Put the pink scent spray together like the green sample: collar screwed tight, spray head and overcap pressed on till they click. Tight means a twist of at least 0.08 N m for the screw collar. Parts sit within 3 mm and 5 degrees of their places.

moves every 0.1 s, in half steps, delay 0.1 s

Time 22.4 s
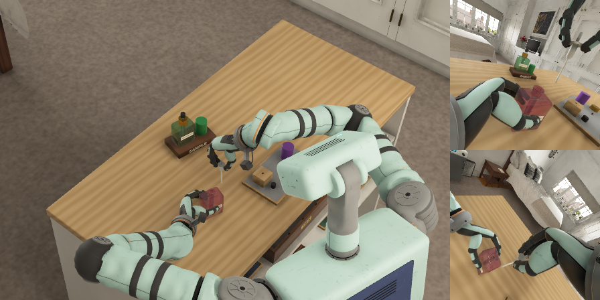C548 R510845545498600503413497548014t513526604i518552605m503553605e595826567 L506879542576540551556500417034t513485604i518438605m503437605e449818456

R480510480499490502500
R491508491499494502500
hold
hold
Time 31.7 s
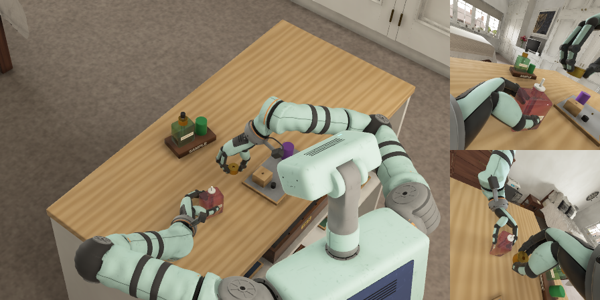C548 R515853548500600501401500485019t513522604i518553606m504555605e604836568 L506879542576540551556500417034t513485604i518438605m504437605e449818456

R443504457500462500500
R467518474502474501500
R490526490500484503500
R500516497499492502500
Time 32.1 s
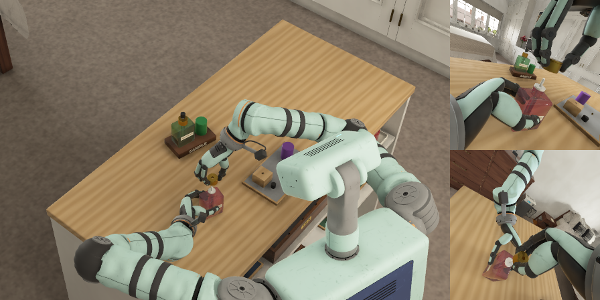C548 R507857542500600501407500464019t513522604i518553606m504555605e594839565 L506879542576540551556500417034t514485604i518438605m504437605e449818456

hold
hold
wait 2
R504498501
hold
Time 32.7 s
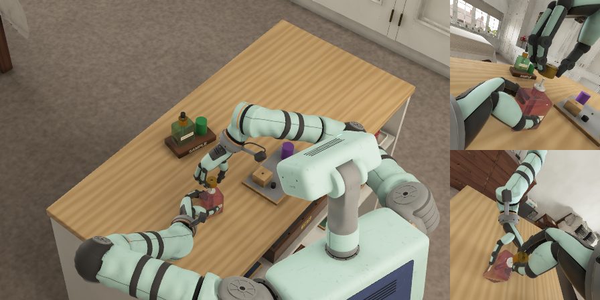C548 R506857542500600501407500462019t513522604i518553606m504555605e594839565 L506879542576540551556500417034t513485604i518438605m504437605e448818456

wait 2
R501498498
R502500494
R502502494
R502506497
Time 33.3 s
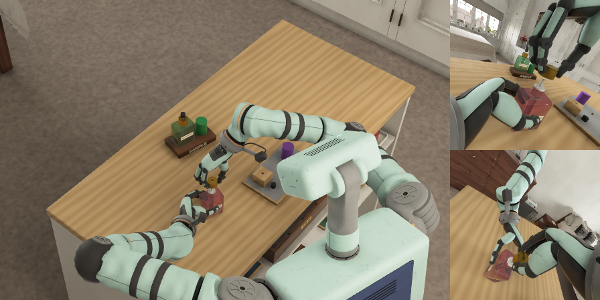C548 R507858542500600501407500463019t513522604i518553606m504555605e594840565 L506879542576540551556500417034t513485604i518438605m504437605e448818456

R503508500
R503510500
R501510498
R501508498
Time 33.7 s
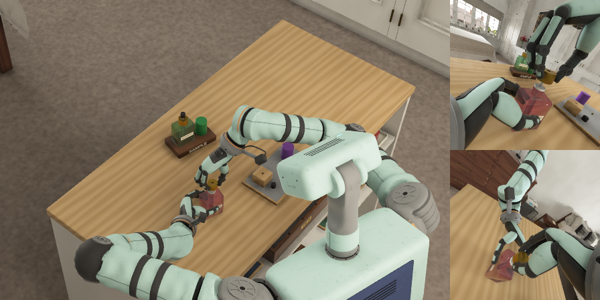C548 R507860542500600501407500463019t513522604i518553606m504555605e595842564 L506879542576540551556500417034t513485604i518438605m504437605e448818456

R503508500
R503508500
R501508498
R501508498
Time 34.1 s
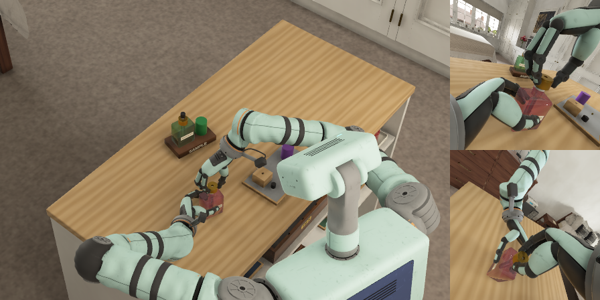C548 R507862542500600501407500463019t513522604i518553606m504555605e595843564 L506879542576540551556500417034t513485604i518438605m504437605e448818456

R503508500
R503508500
R503496500 L501496498
hold
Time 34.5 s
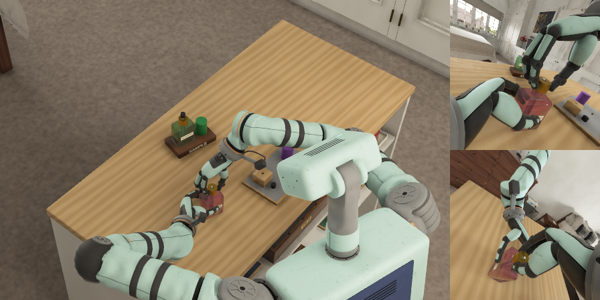C548 R507864541499600501407500462019t513522604i518554606m504555605e595844564 L506879542576540551556500417034t513485604i518438605m504437605e449818456

Rt500514496i500489496
hold
hold
hold
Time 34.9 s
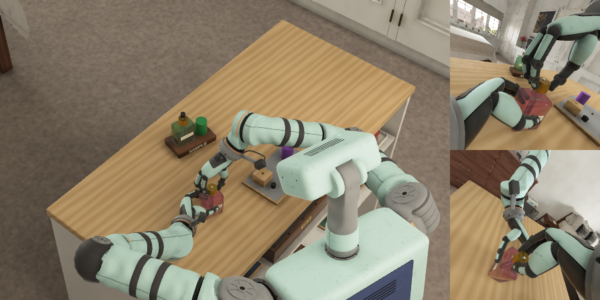C548 R507864541500600501407500463019t512523604i519553605m504556605e595844564 L506879542576540551556500417034t513485604i518438605m504437605e448818456

hold
R503500500
R503504500
R501504498
